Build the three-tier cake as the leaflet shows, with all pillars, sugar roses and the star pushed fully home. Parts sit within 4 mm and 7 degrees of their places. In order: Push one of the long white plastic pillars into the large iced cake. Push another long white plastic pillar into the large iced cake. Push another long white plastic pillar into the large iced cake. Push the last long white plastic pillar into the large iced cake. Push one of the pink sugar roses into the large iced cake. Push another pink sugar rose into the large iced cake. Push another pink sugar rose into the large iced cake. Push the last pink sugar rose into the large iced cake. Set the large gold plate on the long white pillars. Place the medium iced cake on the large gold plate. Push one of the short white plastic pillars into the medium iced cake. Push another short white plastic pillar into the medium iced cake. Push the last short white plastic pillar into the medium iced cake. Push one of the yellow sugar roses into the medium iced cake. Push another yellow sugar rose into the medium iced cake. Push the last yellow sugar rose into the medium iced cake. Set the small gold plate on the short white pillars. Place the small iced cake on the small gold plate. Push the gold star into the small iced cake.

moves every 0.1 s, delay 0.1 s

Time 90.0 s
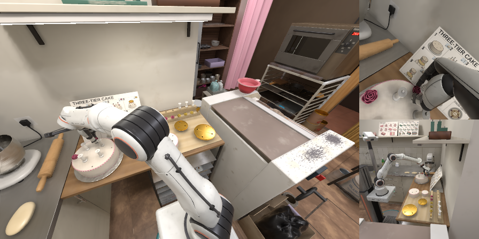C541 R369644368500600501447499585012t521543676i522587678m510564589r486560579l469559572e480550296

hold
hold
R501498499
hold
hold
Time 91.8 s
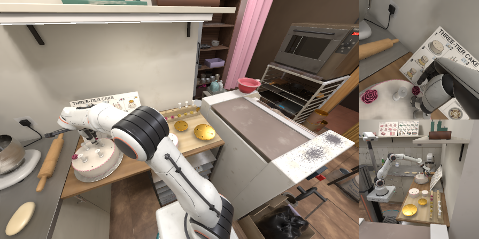C541 R369644368500600501447499585024t521534676i522598678m509560598r486558587l469556580e480551296

Rm499502505r500499506l500500502
R501496499m500500503l501500502
R501490499m500500503r500500503l501500502
R502480499m500500503l501500502
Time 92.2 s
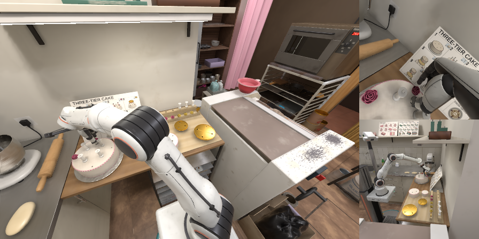C541 R369642368500600501447499585025t521534676i522599678m509561603r486557593l470556583e480550295

R504469498r500500501
R509461498l501499501
R519458498500501500500
R531461501
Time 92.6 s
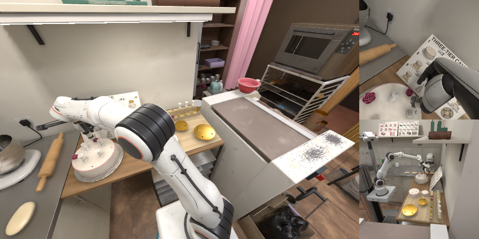C541 R373627368499600501448498585025t521534676i522599678m509561605r486557594l470555584e486546293

R544471506500501500500
R552484514499501499500
R555493520499502499500
R553498524
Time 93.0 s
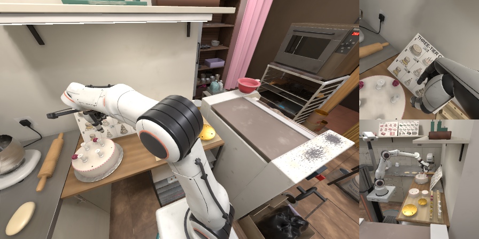C541 R393619373499600501449498586025t521534676i522599678m509561605r486557594l470555584e500539289

R548502526
R545503528500502499500
R544505527
R545506528
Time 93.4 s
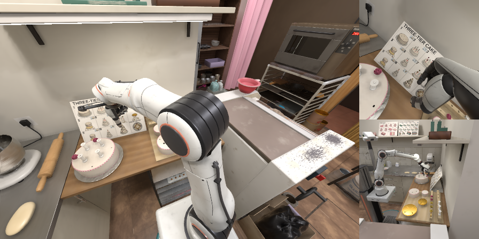C541 R413621385499600501451499587025t521534676i522599678m509561605r486557594l470555584e508536288

R543508529500501499500
R543510532500502499500
R543511532
R543510532500502500500
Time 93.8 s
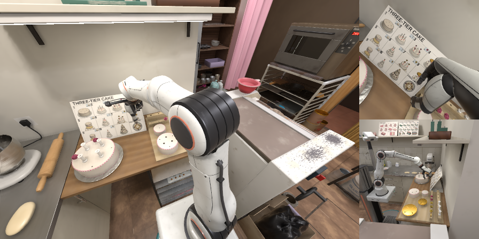C541 R432625399500600500452500588025t521534676i522599678m509561605r486557594l470555584e512536291

R543511533
R541512533
R541514533501502499500
R541514534
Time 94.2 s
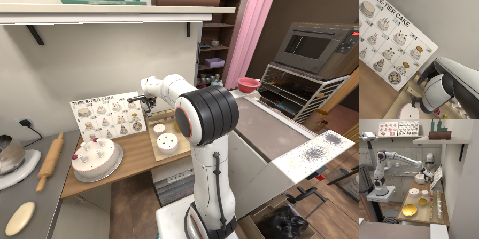C541 R450631414500600500454500589025t521534676i522599678m509561605r486557594l470555584e513538298

R540514533501502500500
R538516531
R532519528
R527521522501501499500
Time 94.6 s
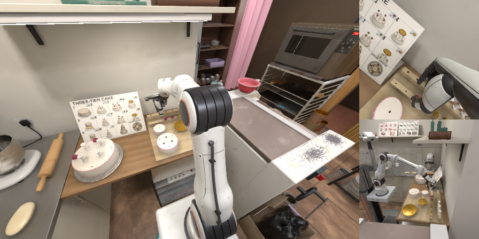C541 R465639428500600500455500589025t521534676i522599678m509561605r486557594l470555584e515542308

R520519515
R513516508501501500500
R507512504
R503508501
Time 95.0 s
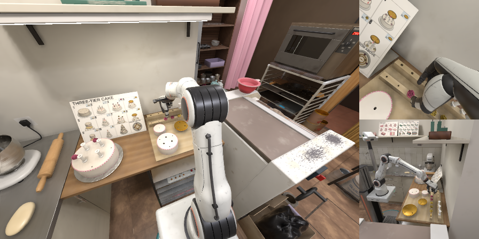C541 R472646433500600500456500590025t521534676i522599678m509561605r486557594l470555584e516544313

R501503500
hold
hold
hold
hold
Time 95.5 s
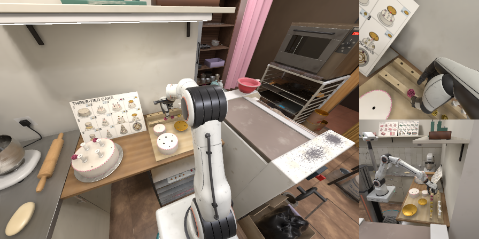C541 R472648433500600500456500590025t521534676i522599678m509561605r486557594l470555584e516544313

hold
R500499498
hold
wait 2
R500505499
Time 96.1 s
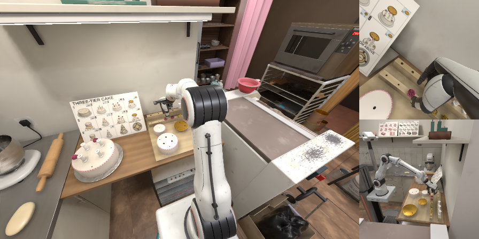C541 R472648433500600500456500590025t521534676i522599678m509561605r486557594l470555584e516544313

R500511498
R500516497
R500516498
R500514498
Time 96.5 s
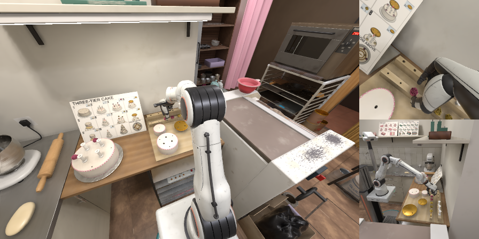C541 R472654433500600500456500590025t521534676i522599678m509561605r486557594l470555584e515545315

R500509498500500500500
hold
hold
hold
Rt500504500i499494499
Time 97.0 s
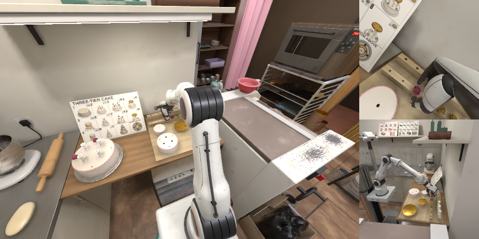C541 R471656432500600500456500590025t521534676i522599678m509561605r486557594l470555584e515546316

R501498499
Rt500504500i500494500
Rt500503500i500496500
Rt500503500i500496500
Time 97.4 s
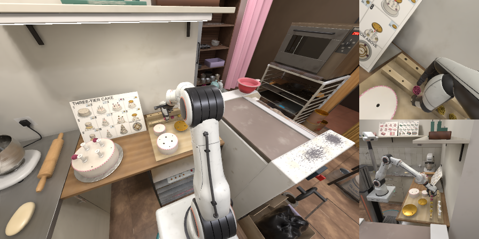C541 R472656432500600500456500590017t521539676i522593678m509561605r486557594l470555584e515546315

Rt500503500i500495500
Rt500504500i500495500
Rt500504500i500495500
Rt500499500i500498500
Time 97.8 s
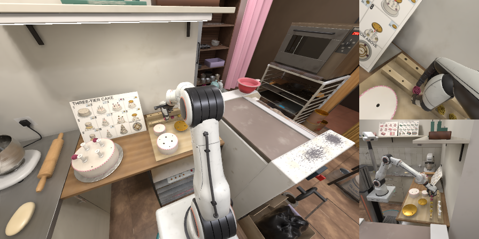C541 R472656432500600500456500590012t521542677i522589679m509561605r486557594l470555584e515546315

Rt500503499i501495498m500500499r500500498l500500499
Rt500507498i501492497m500500495r500500496l501500496
Ri501493498r500500496
Rm500500495r500500496l501501496
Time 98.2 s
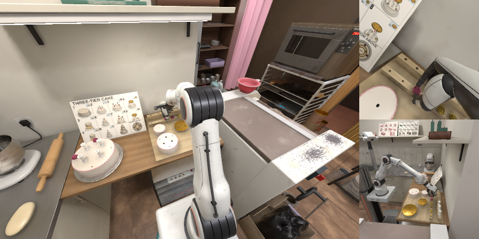C541 R472656432500600500456500590012t521542676i522587678m509562601r486557591l470555581e515546315

Rt501507499m500500496r500500496l501501496
R501495499m500500496r500500496
R500488499i501493498m500500496r500501496l500501497
R500480499m500500496r500501496l500501497
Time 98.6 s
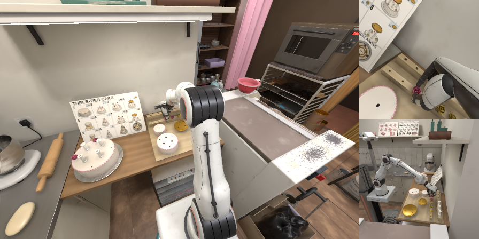C541 R472654432500600500456500590011t522542677i522587678m509562596r486557586l470557577e515545314

R501473498m500500496r500501496l500501497
R498472493m500500496r499501496l500501497
R492474483m500501496r499501497
R485478471
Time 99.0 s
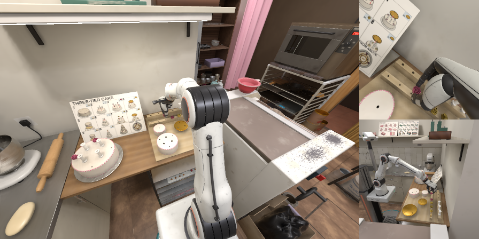C541 R470643429500600500456500590012t522542677i522587678m509563591r486558581l469558573e516542308

R481479462m500501498r500502499l500501499
R478481457
R475483456
R472485455r499502499
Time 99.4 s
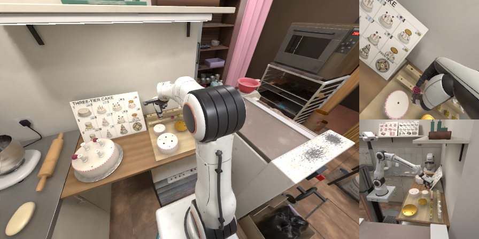C541 R460635411500600501457499590012t522542677i522587678m509564589r486560580l469559572e517536293

R472485455
R472486454
R474489455
R474491455
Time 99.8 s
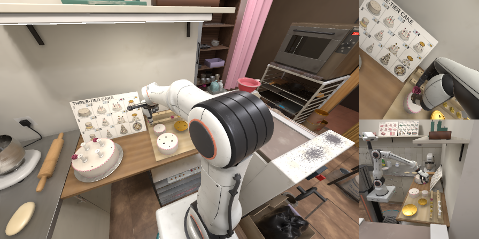C541 R448629392500600501457499590012t522542677i522587678m509564589r485561579l469559572e520533281

R474491457499499500500
R471491457
R469491456498499500500
R467491457
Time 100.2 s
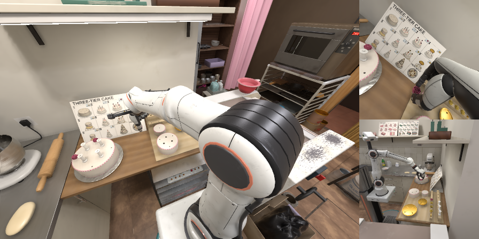C541 R436625373500600501456499590012t522542677i522587678m509564589r485561579l469559572e524532274

R466491460
R464492461
R464494461
R463495460
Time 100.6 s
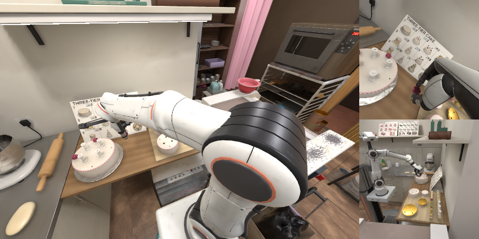C541 R420622356500600501456499590012t522542677i522587678m509564589r485561579l469559572e523532273

R463495459499499500500
R462498462
R460502465
R461505469
